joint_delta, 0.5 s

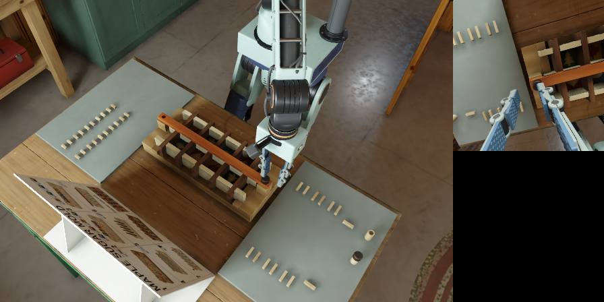R joints -22 29 14 102 -9 50 39, 446 263 146, 1 0 -100, 0 -100 0, 36. Torso joints 405. Base. Camera 935 483 999, -46 -34 -82, -61 79 1

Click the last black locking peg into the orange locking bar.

R384612498313484582598500
